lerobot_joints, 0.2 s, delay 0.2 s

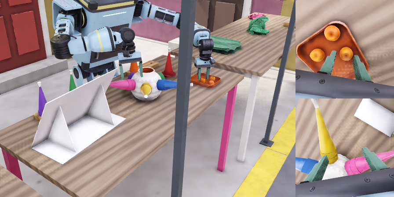R joints 97 40 -76 106 -106 94 98, 507 -183 184, 17 0 -99, -56 -82 -9, 84. L joints 90 43 -84 72 -102 80 -5, 570 335 44, 0 1 -100, -57 -82 -1, 42. Torso joints 462. Base. Camera 1599 -1102 797, -65 61 -46, 68 73 0
{"right_j1.pos": 97.0, "right_j2.pos": 40.0, "right_j3.pos": -75.8, "right_j4.pos": 105.8, "right_j5.pos": -106.3, "right_j6.pos": 94.2, "right_j7.pos": 97.9, "right_grip.pos": 77, "left_j1.pos": 90.1, "left_j2.pos": 42.6, "left_j3.pos": -83.6, "left_j4.pos": 71.9, "left_j5.pos": -101.9, "left_j6.pos": 79.7, "left_j7.pos": -4.8, "left_grip.pos": 38, "t1.pos": 461.9, "forward.pos": 0.0, "left.pos": 0.0, "turn_left.pos": 0.0}

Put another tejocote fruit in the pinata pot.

{"right_j1.pos": 90.0, "right_j2.pos": 61.7, "right_j3.pos": -70.2, "right_j4.pos": 125.0, "right_j5.pos": -108.3, "right_j6.pos": 78.4, "right_j7.pos": 89.3, "right_grip.pos": 77, "left_j1.pos": 88.2, "left_j2.pos": 41.6, "left_j3.pos": -84.0, "left_j4.pos": 69.8, "left_j5.pos": -102.6, "left_j6.pos": 77.5, "left_j7.pos": -6.5, "left_grip.pos": 27, "t1.pos": 461.9, "forward.pos": -0.1, "left.pos": -0.1, "turn_left.pos": 0.0}
